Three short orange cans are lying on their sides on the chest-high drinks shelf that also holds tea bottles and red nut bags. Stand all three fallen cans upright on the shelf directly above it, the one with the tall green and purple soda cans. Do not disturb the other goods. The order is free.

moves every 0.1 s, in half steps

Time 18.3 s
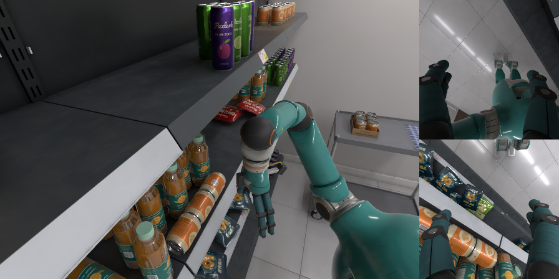C533 R523623356500600500534500406126t500425646i512574647m488574647e565586415 L560622241499600500466500594126t500575645i512426647m488426647e615600206

hold
R503490501 L503490501
R506472503499500503500e509478504 L508470503499500503500e510476506
R511452503498500505500e514460506 L509452504e518454509
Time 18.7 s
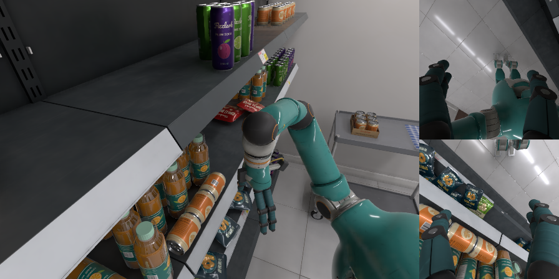C533 R524618357498600499534500406126t500425646i512574647m488574647e566585415 L561617241498600500466500594126t500575645i512426647m488426647e616598207

R510442502e511452503 L509442504500500504500e516446514
R503452501e497464499 L503452501e509456513
R495462498e486478498 L495462498e509458518
R489482497501500497500e478492496 L489482497501500497500e510464520
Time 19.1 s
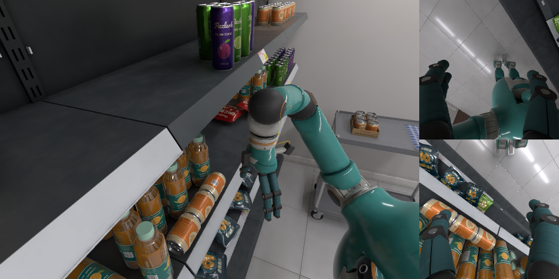C533 R525608357497600499534500406126t500425646i512574647m488574647e567576415 L562607241497600500466499594126t500575645i512426647m488426647e619587210

R485504497502500495500e470510493 L487504496500500496500e500482513
R489512497e475514495 L489512497500500496500e493500504
hold
hold
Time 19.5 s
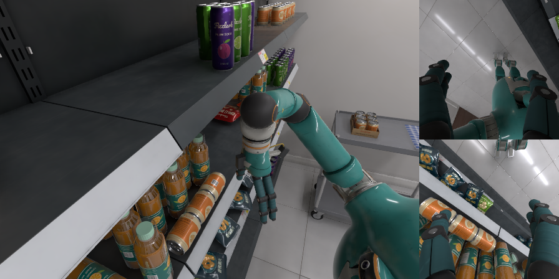C533 R523610356500600500534500406126t500425646i512574647m488574647e562578414 L559609240500600500465500594126t500575645i512426647m488426647e619586212

hold
L505496502 E507636
hold
hold
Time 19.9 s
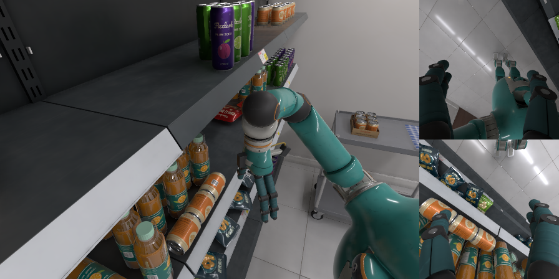C533 R523609356500600500534500406126t500425646i512574647m488574647e562578414 L560608241500600500466500594126t500575645i512426647m488426647e619585212

R498500501
hold
hold
hold
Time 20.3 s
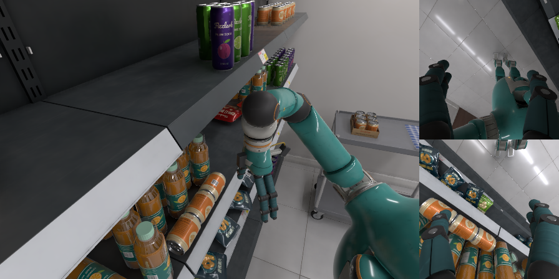C533 R523609356500600500534500406126t500425646i512574647m488574647e562578414 L560608241500600500466500594126t500575645i512426647m488426647e619585212

hold
R500498504
R502494508501502502500
R503490514500502504500
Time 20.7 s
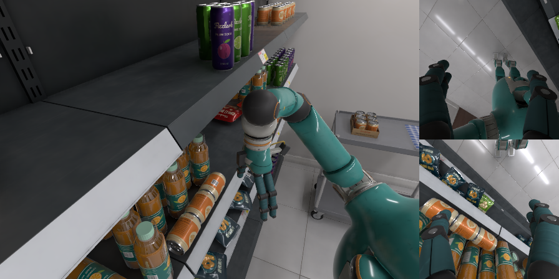C533 R523608358499600500534501406126t500425646i512574647m488574647e563578415 L560608241500600500465500594126t500575645i512426647m488426647e619585212

R502488519501504506500e515494513
R502486523502504508500e521492516
R504484527500504509500e521494521
R505482533500504509500e524496526
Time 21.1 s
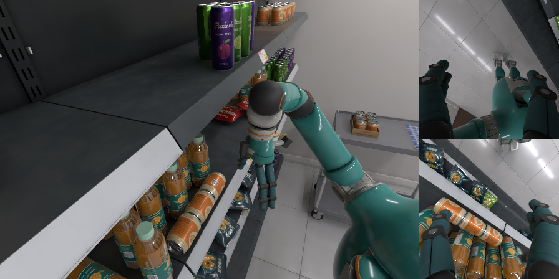C533 R524605363493600500531503405126t500425646i512574647m488574647e567577419 L560608240500600500465500594126t500575645i512426647m488426647e619586212

R506482539500506509500e527496527
R507482541500506509500e528498531
R508484543498506510500e528502535
R509484547499506512500e532504538
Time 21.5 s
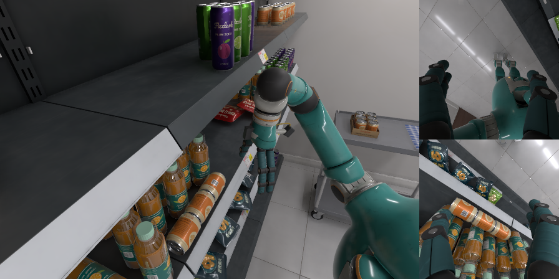C533 R525601372485599500526504404126t500425646i512574647m488574647e573577426 L560608241499600500466500594126t500575645i512426647m488426647e619585212

R510488548498506510500e529508537
R510488548496506511500e531512541
R511490550496506511500e531514541
R511496550495506509500e526520541
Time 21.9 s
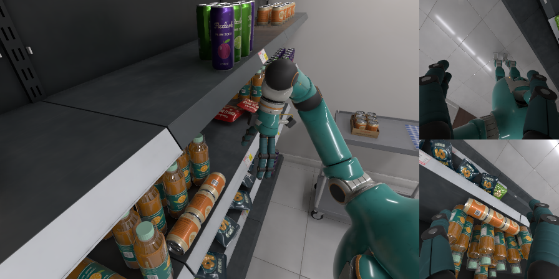C533 R527599383477597498522503402126t500425646i512574647m488574647e579579435 L560608241500600500465500594126t500575645i512426647m488426647e619586212

R511500546495504509500e522524541
R509504542495502507500e520528541
R510508539495500507500e517530539
R508514534494498505500e511534537
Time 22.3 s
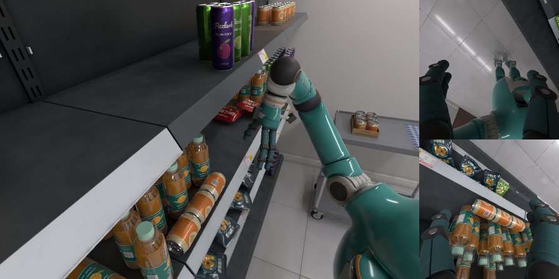C533 R529600392471596494521500402126t500425646i512574647m488574647e584586444 L560608241500600500466500594126t500575645i512426647m488426647e619586212

R506516526494496505500e503538534
R503518521495496504500e497538530
R503522514495494504500e493540526
R503524505495490504500e489540523
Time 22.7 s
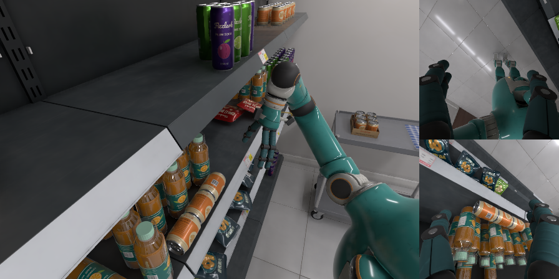C533 R530605396468594488525496403126t500425646i512574647m488574647e583594451 L560608241500600500465500594126t500575645i512426647m488426647e619585212

R500524496495488504500e482538518
R499522489495486504500e477536513
R500524482497484504500e472534507
R501520475500484504500
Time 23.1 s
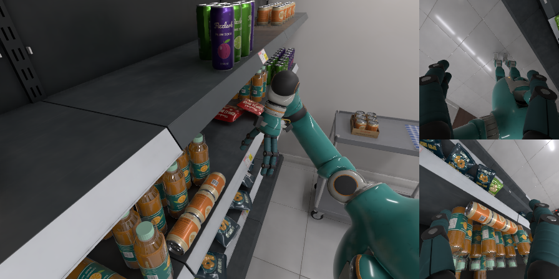C533 R530610393467592482536495407126t500425646i512574647m488574647e578603454 L560608241500600500465500594126t500575645i512426647m488426647e619586212

R501518470501482506500e468524498
R502516468503480505500e457526494
R502514463503480507500e456518488
R505510460504482509500e464508486
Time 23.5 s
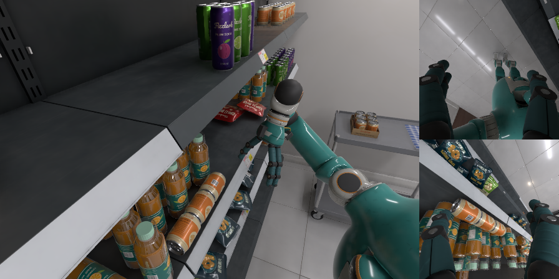C533 R530613385464591479549499413126t500425646i512574647m488574647e570607453 L560608241499600500465500594126t500575645i512426647m488426647e619586212

R507508459504482509500e466506485
R509506460506480508500e466500481
R508506463506480508500e467498478
R508504463506482508500e473496480
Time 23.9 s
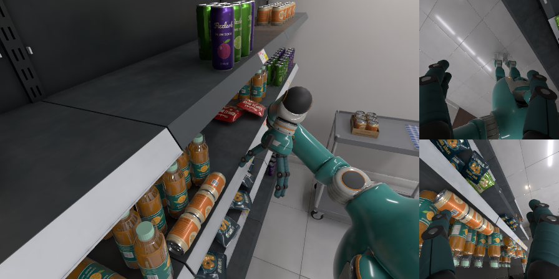C533 R532615377462590478561507421126t500425646i512574647m488574647e563608449 L560608241499600500466500594126t500575645i512426647m488426647e619585212

R509504464506484508500e473494477
R513502467509486509500e475488481
R512500470509486509500e482484482
R510500475506488508500e485488483
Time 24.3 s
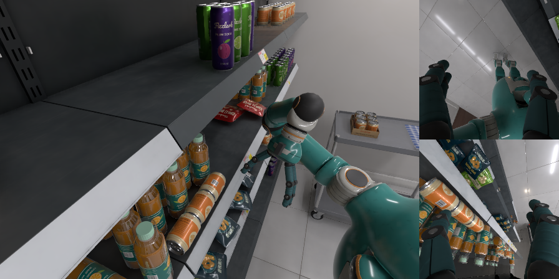C533 R535615370458588479568516429126t500425646i512574647m488574647e557605444 L560608240500600500465500594126t500575645i512426647m488426647e619586212

R509500478505488506500e488488484
R509500482505490506500e490488485
R510498484505492506500e491488486
R507502488504494505500e495490489
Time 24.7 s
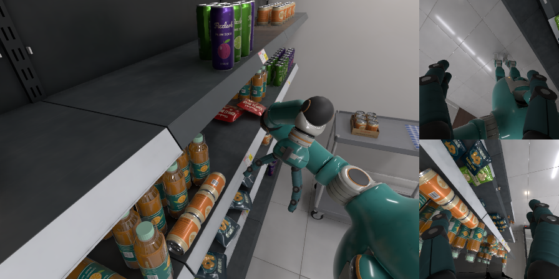C533 R537615366455587480572522434126t500425646i512574647m488574647e555603441 L560608241499600500466500594126t500575645i512426647m488426647e619585212

R504502489502496504500
R502500495501498502500
R501500497501498502500
hold
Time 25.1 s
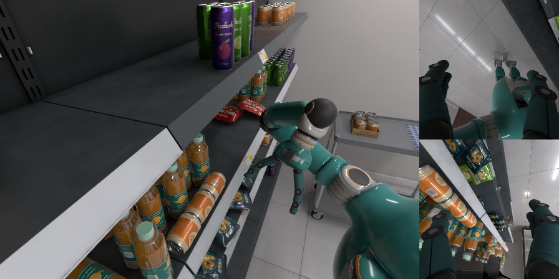C533 R537615365454587480573524436126t500425646i512574647m488574647e554602440 L560608241500600500465500594126t500575645i512426647m488426647e619586212

hold
R484500512505498497500t500503500i500497500m500497500e509496505
R464502526513496496500t500512500i500489500m500489500e512496507
R445504538522494496500i500488500m500488500e507498505
